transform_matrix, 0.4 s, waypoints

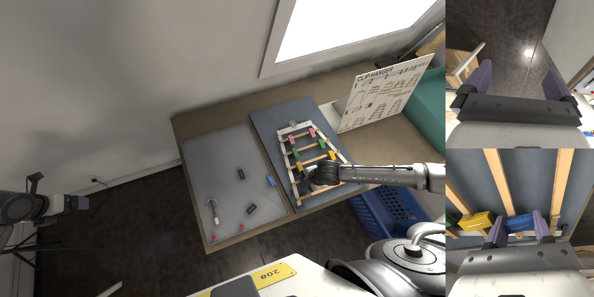R 223 -414 45, 0 2 -100, -100 -2 0, 47. L 386 471 211, 0 0 -100, 0 -100 0, 94. Base. Head -18 69. Camera 213 -17 800, 35 -11 -93, -31 -95 0
right matrix: 0.018 -1.000 0.000 0.223 -1.000 -0.018 0.024 -0.414 -0.024 0.000 -1.000 0.045; gripper: 0.047
left matrix: 1.000 0.001 0.000 0.386 0.001 -1.000 0.000 0.471 0.000 0.000 -1.000 0.211; gripper: 0.094
base: 0.000 0.000 0.000
head: -0.314 1.198

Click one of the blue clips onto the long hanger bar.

right matrix: 0.018 -1.000 0.000 0.222 -1.000 -0.018 0.023 -0.414 -0.023 -0.001 -1.000 0.032; gripper: 0.038
